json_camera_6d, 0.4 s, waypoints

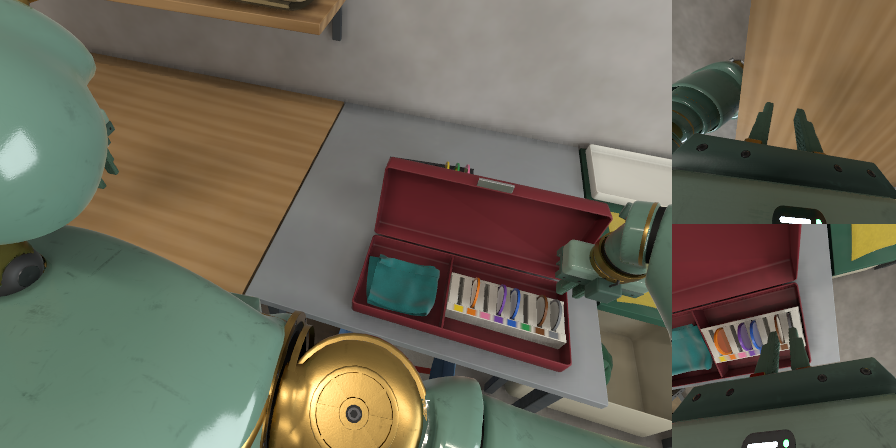R 394 109 639, 5 46 89, 95 25 -18, 15. L -454 -96 747, -1 63 78, 25 -75 61, 30. Base. Camera 686, 1 -62 -78
{"right": {"position": [0.394, 0.109, 0.639], "rotation": [0.305, -0.855, 0.420, 0.951, 0.249, -0.184], "gripper": 0.015}, "left": {"position": [-0.454, -0.096, 0.747], "rotation": [-0.969, -0.197, 0.150, 0.247, -0.751, 0.612], "gripper": 0.030}, "base": [0.000, 0.000, 0.000]}

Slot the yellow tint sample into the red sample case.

{"right": {"position": [0.351, -0.030, 0.618], "rotation": [0.265, -0.886, 0.380, 0.962, 0.218, -0.163], "gripper": 0.015}, "left": {"position": [-0.454, -0.096, 0.747], "rotation": [-0.969, -0.196, 0.150, 0.247, -0.751, 0.612], "gripper": 0.030}, "base": [0.000, 0.000, 0.000]}
